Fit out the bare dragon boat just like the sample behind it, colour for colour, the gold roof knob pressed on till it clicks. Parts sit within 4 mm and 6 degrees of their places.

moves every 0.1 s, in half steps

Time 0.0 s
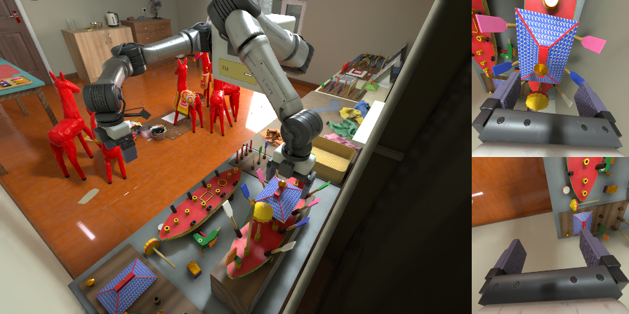C538 R414608393500600500580500440094e402559474 L540608362500600500580500439094e499510411

hold
L500486500
L500466500
L500440500
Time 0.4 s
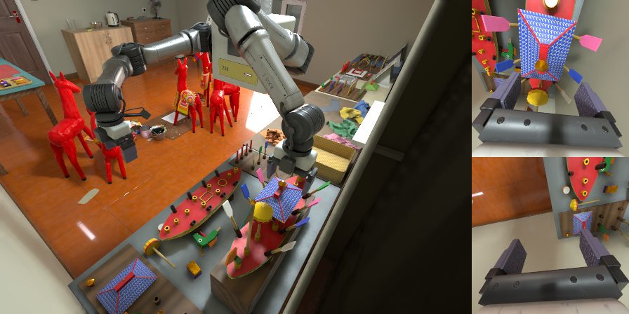C538 R414608393500600500580500440094e402559474 L540603362500600500580500439094e499509413

L500422500
L500410500e501456537
L500410500e503456537
L500434500
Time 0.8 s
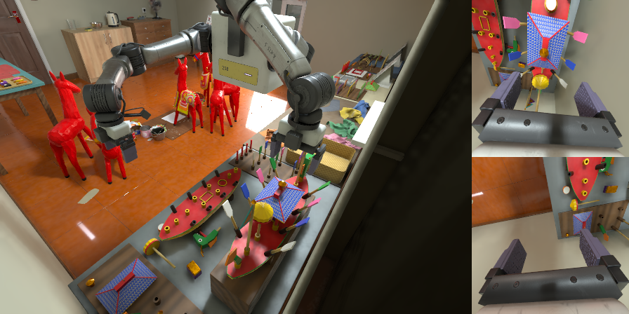C538 R414608393500600500580500440094e402559474 L540584362500600500580500439094e499500420

L500470500
hold
L500500500
hold
B500498503
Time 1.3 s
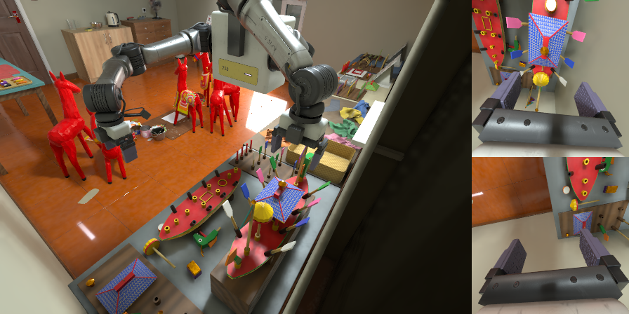C538 R414608393500600500580500440094e402559474 L540582362500600500580500439094e499498422

B500494509
B500487518
B500480528
B500473538
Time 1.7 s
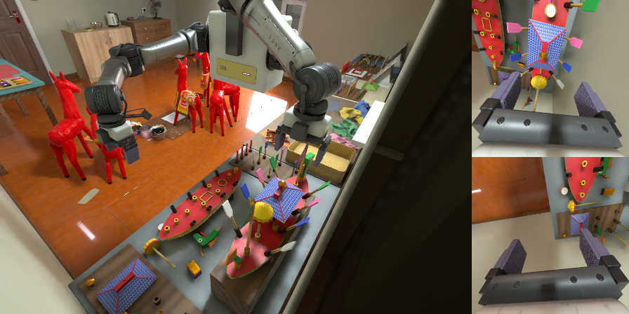C538 R416608391500600500582500442094e401559471 L543582365500600500582500442094e499498424

B499467547
B497461554
B495455561
B493450567
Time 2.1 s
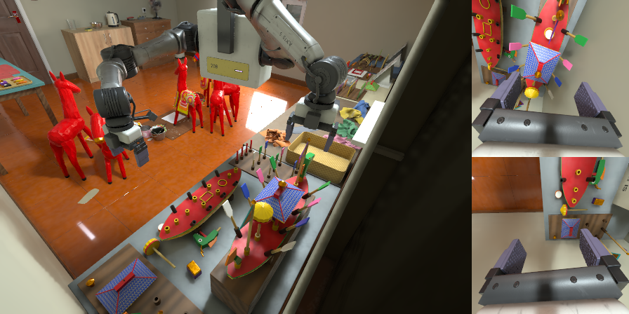C538 R425608387500600500590500457094e396559464 L554582382500600500590500457094e501498432

B490445573
B486443577
B482441580
B478440582
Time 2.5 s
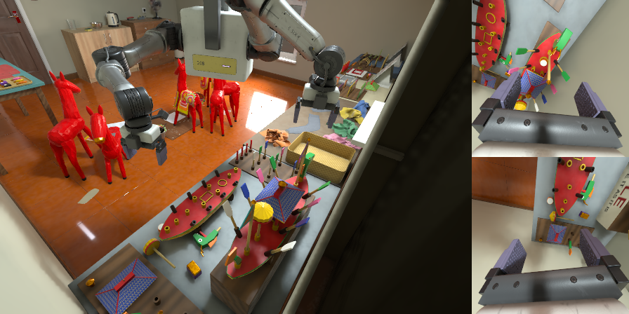C538 R438608388500600500598500478094e393559456 L565582412500600500598500478094e503498449

B474440583
B470442583
B467446582
B465450580
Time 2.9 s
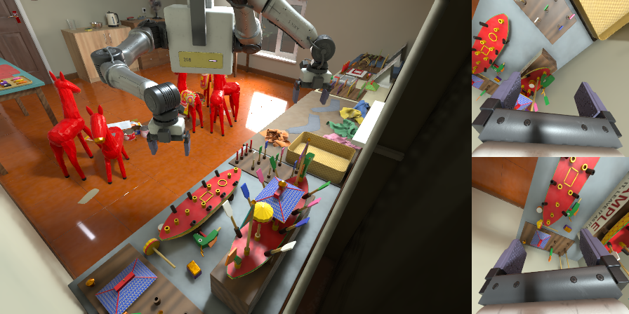C538 R455608399500600500600500503094e395559454 L572583453500600500600500503094e503498474

B465454576
B465459571
B466466566
B468472560
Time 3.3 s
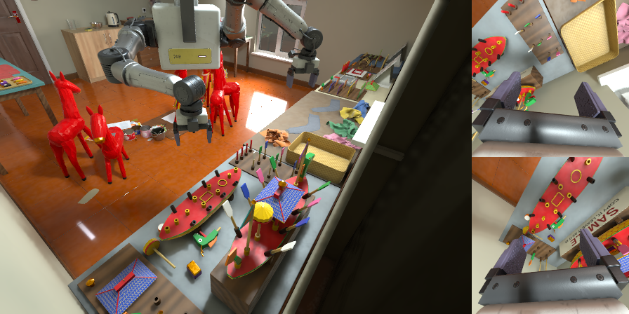C538 R470608415500600500597500524094e400559456 L573583493500600500597500524094e501498499

B472477552
B476481544
B480486535
B485490526
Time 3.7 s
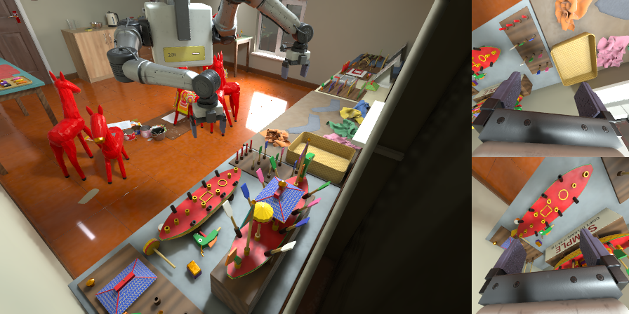C538 R480608429500600500593500537094e405559460 L571583520500600500593500537094e500498516

B490494517
hold
hold
hold
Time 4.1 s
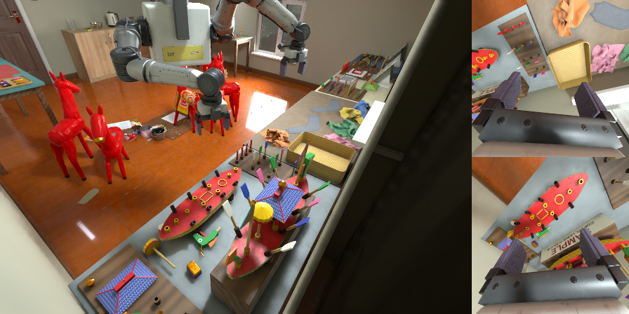C538 R483608432500600500592500540094e406559461 L571583526500600500592500540094e499498520

hold
hold
hold
hold
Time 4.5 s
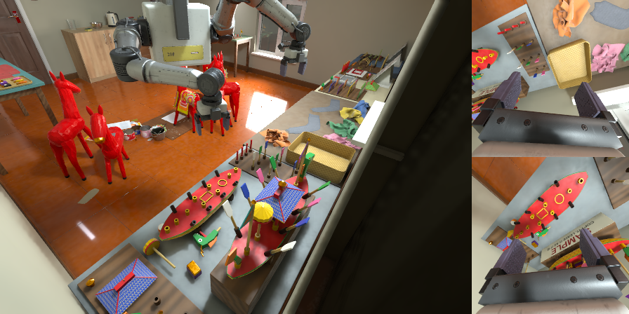C538 R483608432500600500592500540094e406559461 L571583526500600500592500540094e499498520

L503504501
L506508505501498497500
L507512508503498497500
L509514510505498496500
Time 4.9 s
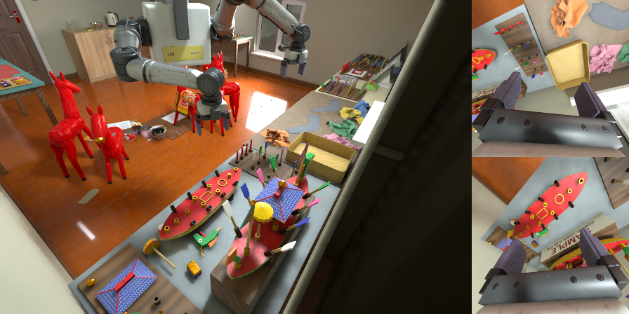C538 R483608432500600500592500540094e406559461 L572584527501600501591498540094e500499519

L512518513507496496500
L515522516506496494500
L517526522508496493500
L518530526508494491500
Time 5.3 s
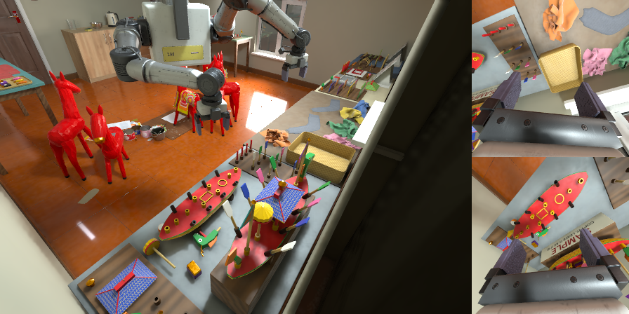C538 R483608432500600500592500540094e406559461 L576589531506600507590492543094e502504517

L521532527510494491500
L525534532512494490500e511542480
L526536538515494487500
L526536542515494487500
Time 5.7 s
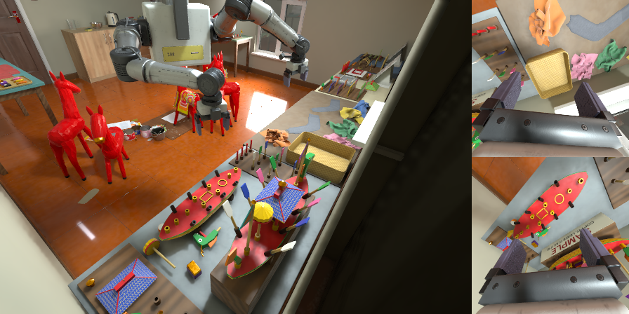C538 R483608432500600500592500540094e406559461 L581597538513598517587481546094e504512513

L527536546516494485500
L531538551518494484500
L530538556520494483500e513564481
L531536559522494483500e513570481
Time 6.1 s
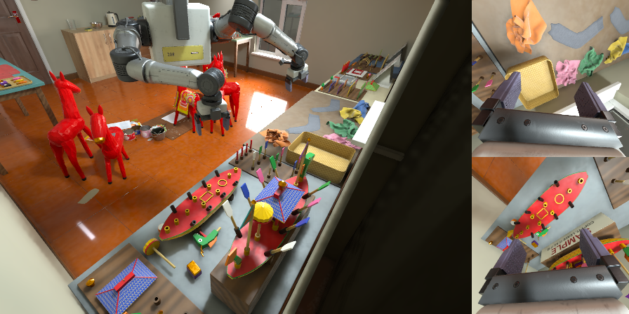C538 R483608432500600500592500540094e406559461 L587605550523592531582465546094e508523510

L530532564523494480500e512572484
L532530570525496478500e513574488
L531526574526496477500e514578491
L531520578529498478500e513582494
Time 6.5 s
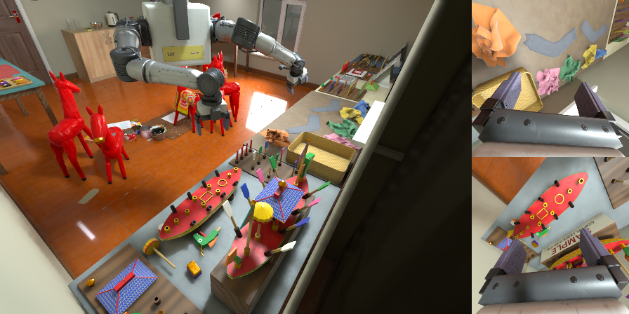C538 R483608432500600500592500540094e406559461 L593610563533583546574447541094e511539507

L531516580530498476500e511586496
L530510583532500475500e511588501
L527502582534502475500e508590506
L528496583536504474500e508600512
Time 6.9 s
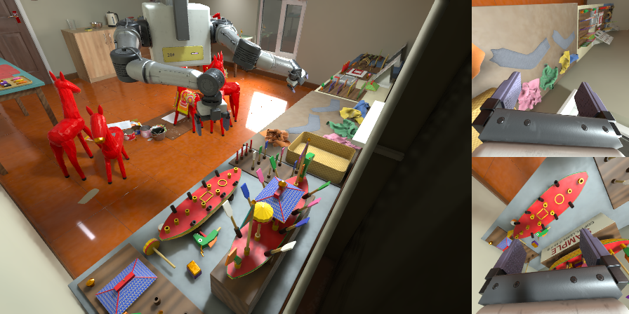C538 R483608432500600500592500540094e406560461 L600612583547560565562425524094e514557507

L527486582536504474500e507596517
L526482578538506474500e503604522
L523472575542510472500e500602527
L519466569544512472500e498602534
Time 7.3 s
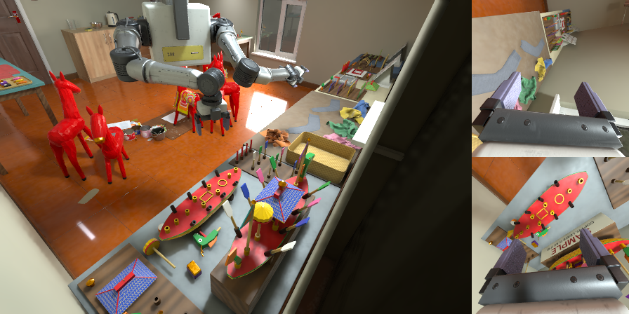C538 R483608432500600500592500540094e406559461 L605607599560529575546412496094e515578512

L519460561544514472500e496602541
L517452553544516474500e492604549
L513448542546518473500
L512444532548522473500
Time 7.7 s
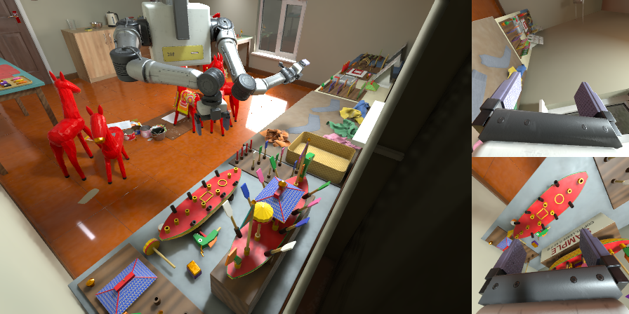C538 R483608432500600500592500540094e406559461 L608597609571491570526411462094e514599522

L510442518548526473500
L508436500548530473500e481592575
L509428468546536467500e479586580
L508414418539550457500e475578581
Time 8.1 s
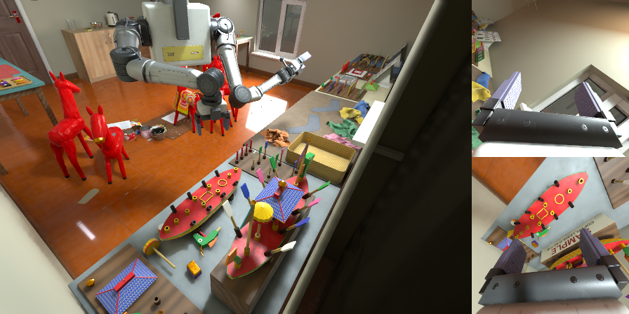C538 R483608432500600500592500540094e406559461 L610583606578454542494427431094e510619537

L504406365522564449500e473560567
L493410328503570449500e474538544
L479418316488572454500e475520522
L462426317477572459500e478510509
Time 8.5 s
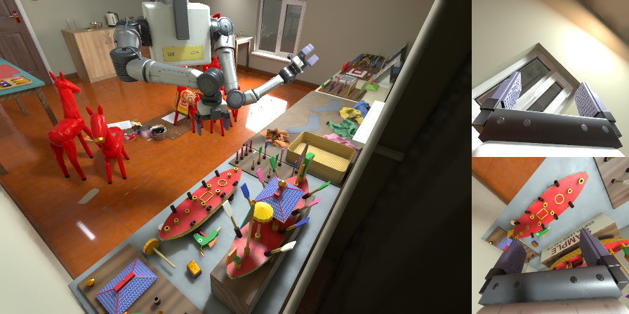C538 R483608432500600500592500540094e406559461 L608564571568427505439440449094e504628547

L447430322472572465500e478506503
L434438328472572469500e480506502
L424442337477566472500e485506505
L420448345487554473500e497506509
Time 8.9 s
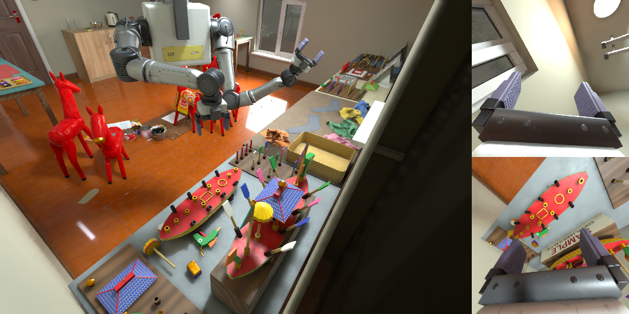C538 R483608432500600500592500540094e406559461 L594551536548413491412452496094e500629547

L419450345505538469500e517506516
L420458345527514460500e544508526
L424472348546486446500e571506541
L432498354558462432500e590502554
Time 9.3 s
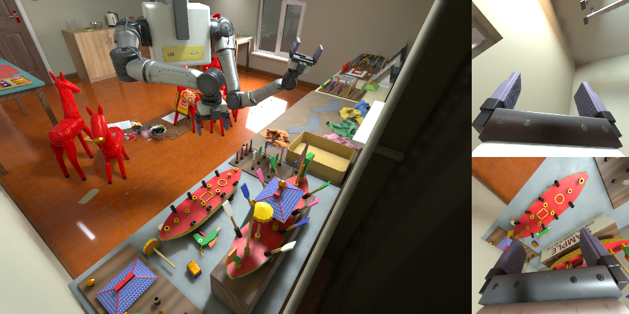C538 R483608432500600500592500540094e406559461 L578544503518407468402484491094e507630552

L444534367566452423500e598498566
L458574385569454420500e596498579
L477616411574464427500
L502658445582478445500e580498616
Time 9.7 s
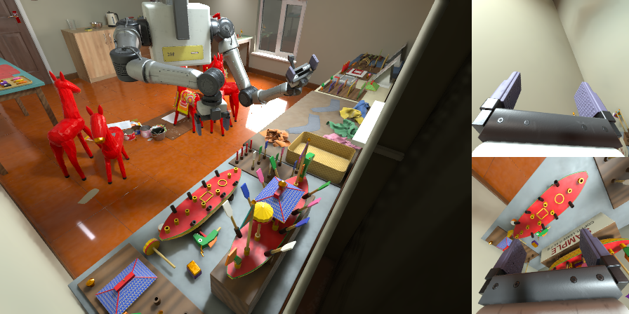C538 R483608432500600500592500540094e406559461 L570563481489433426416545472094e526630568

L531674491581490479500e561500628
L550656533567496515500e540500622
L555620556549498537500e522500606
L554588565534498550500e511498591
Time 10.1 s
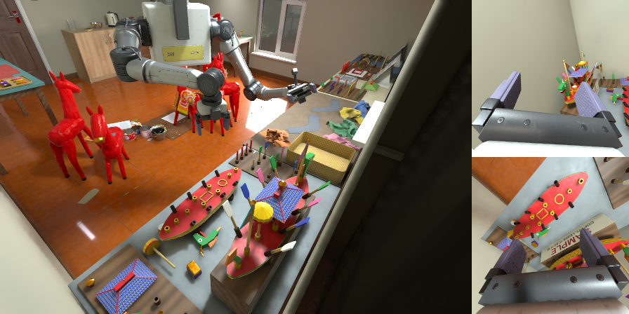C538 R483608432500600500592500540094e406559461 L578591487494468405412546490094e534630592

L553568569523498556500e506496582
L550558574516496560500e501494577
L551552583513494561500e497492578
L549548592510492560500e494490581
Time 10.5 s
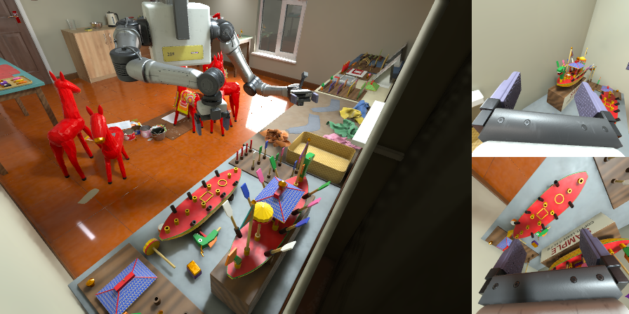C538 R483608432500600500592500540094e406559461 L590605506509483402400500491094e534629610

L548544600508490552500e490488583
L542538600509488537500e485486580
L532534597512488519500e484484576
L523530593515488502500e481484573
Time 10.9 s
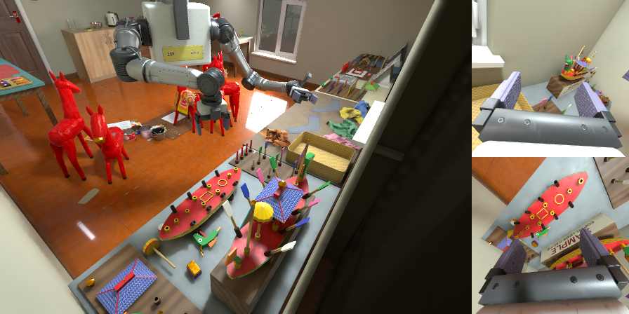C538 R483608432500600500592500540094e406559461 L598613527520493402404479481094e531626627

L515526590519490486500e477484568
L510522585523490472500
L506518582526492463500
L503516577530496455500
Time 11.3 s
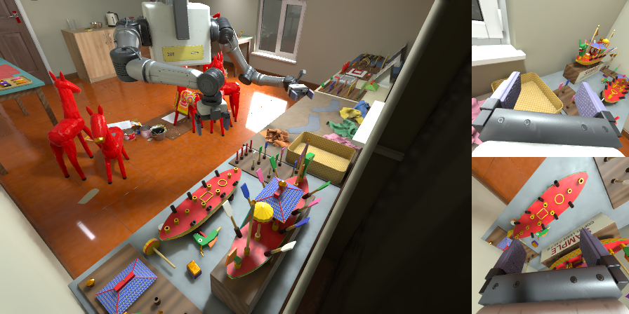C538 R483608432500600500592500540094e406559461 L600618545527506404404504473094e526623640

L500514573531498453500
L499512570531500453500
L497510566529500453500
L497506559530502455500e481476541
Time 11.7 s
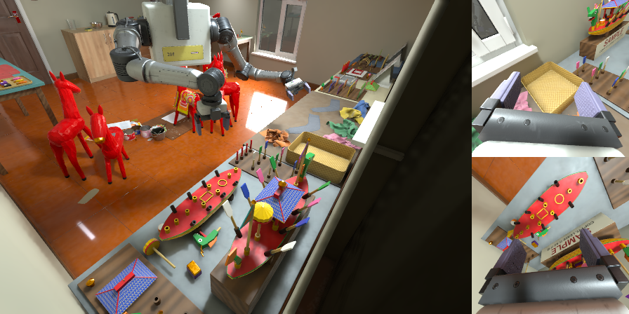C538 R483608432500600500592500540094e406559461 L599620560531518407412542479094e520619650

L498504553527504460500e485474540
L498502549526504463500e487478533
L498502542525504467500
L497500539522504470500
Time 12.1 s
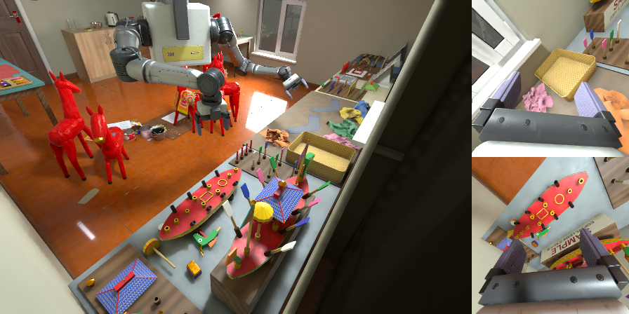C538 R483608432500600500592500540094e406559461 L598620570534527410426567492094e517614658

L499498536519504473500
L497500532518504478500
L498500528517504480500
L499500523514504483500
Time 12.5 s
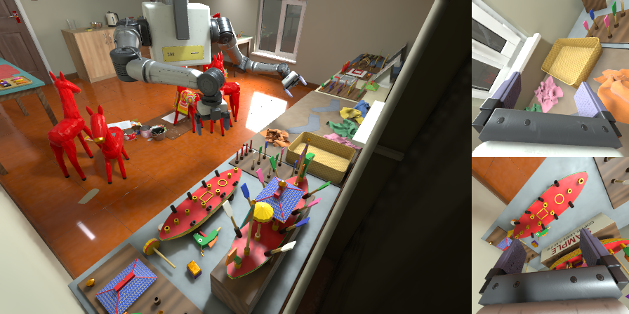C538 R483608432500600500592500540094e406559461 L598620576537533413438579504094e514611662

L500498519512504486500
L500498515510502491500
L501498510506502494500
L499500504503500495500
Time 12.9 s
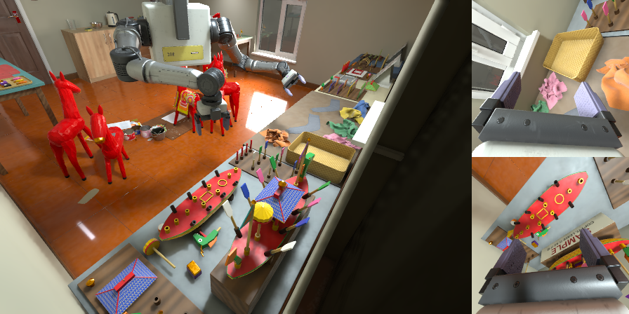C538 R483608432500600500592500540094e406559461 L598620579537536414444582510094e513609664

L499500503501500497500
hold
hold
hold
hold
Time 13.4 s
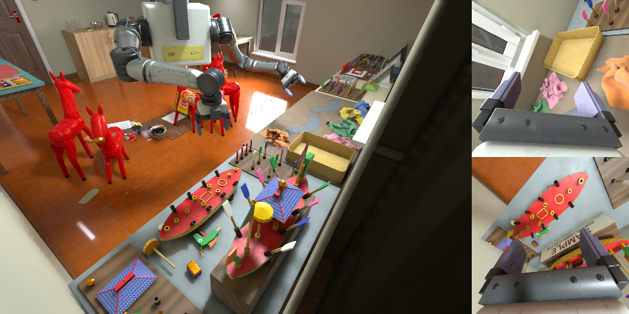C538 R483608432500600500592500540094e406559461 L598620579538536415444582510094e513609665

L499500496
L497500490498502501500
L494502481498506501500
L491502469498508501500
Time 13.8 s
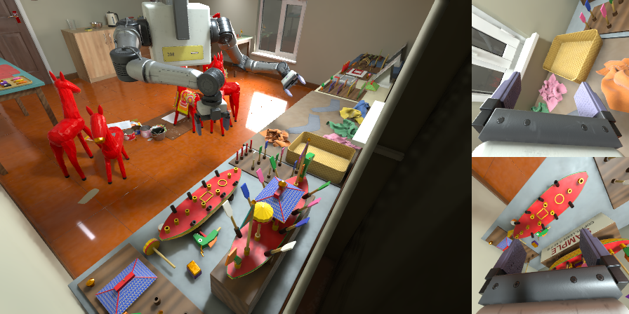C538 R483608432500600500592500540094e406559461 L597620577535535413444582511094e513610664

L485500459496510501500
L480500448496512501500e516516476
L475500439497516503500e518520471
L470498430494520502500e525520465
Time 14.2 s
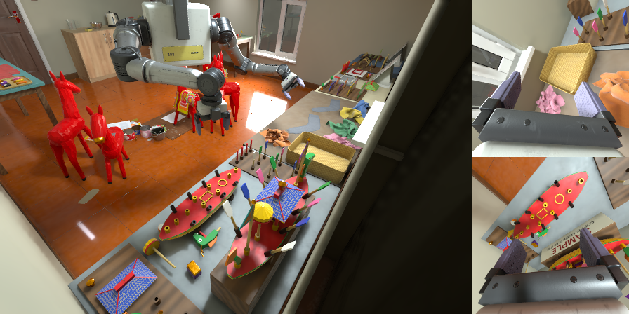C538 R483608432500600500592500540094e406559461 L592620565526533409444582514094e517613659

L465494421494522502500e528520462
L459492414494524502500e531520459
L453488410494526500500e534520454
L448482405493530498500e537518449
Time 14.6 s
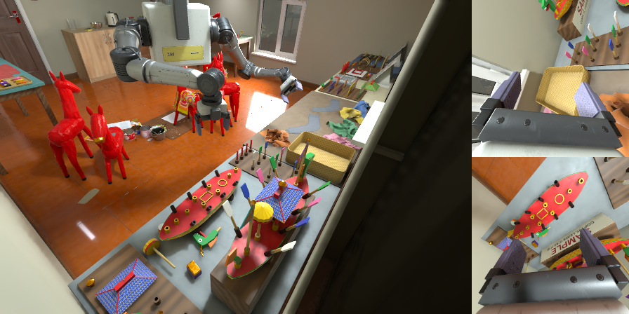C538 R483608432500600500592500540094e406559461 L583618546509529405447583520094e523617651

L443476403495532497500e539516444
L436472402494534495500e542514441
L429468405494536494500e544512438
L424464409496536493500e545506436
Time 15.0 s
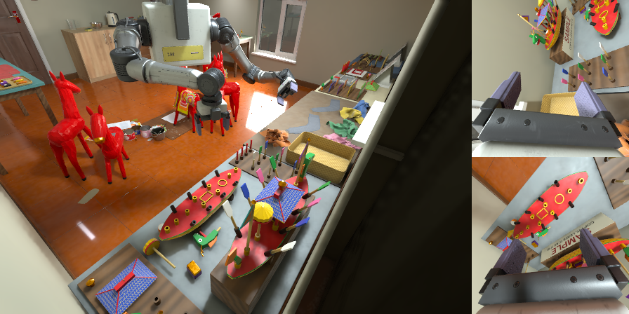C538 R483608432500600500592500540094e406559461 L569612525485525404457585529094e532620638

L420458412497538490500e548500431
L416456417496540487500e549496428
L414456426497540484500e551490428
L413456435499540484500
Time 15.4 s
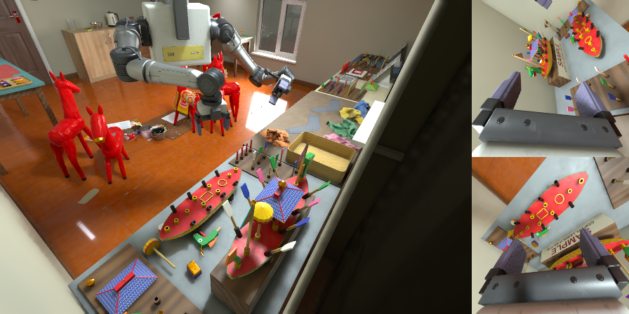C538 R483608432500600500592500540094e406559461 L554604510464526410473589537094e543619623

L413456443500540481500
L414458453499540477500
L418462465501540475500e548464433
L423468474504540474500e551454436
